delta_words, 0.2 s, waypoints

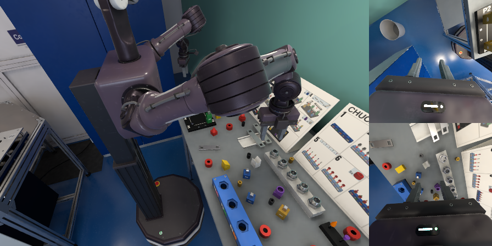R 264 491 443, 0 100 0, 100 0 -5, 50. L -54 565 1172, -1 100 0, -25 0 -97, 46. Base. Camera 707, -7 66 75, 99 11 0

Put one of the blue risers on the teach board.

R right 7 down 15 near 37 cw 9 open 3 L right 0 B500500500
